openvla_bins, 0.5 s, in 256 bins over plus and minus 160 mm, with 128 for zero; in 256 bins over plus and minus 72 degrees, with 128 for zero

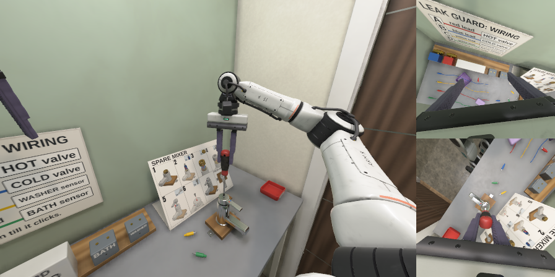R 63 76 506, -1 95 30, -95 -11 31, 31. L -398 19 232, -16 80 57, 42 -47 78, 128. Base. Camera 555, 0 -94 -33

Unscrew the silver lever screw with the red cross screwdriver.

128 127 128 128 38 96 0 128 128 128 128 128 128 255 128 128 128
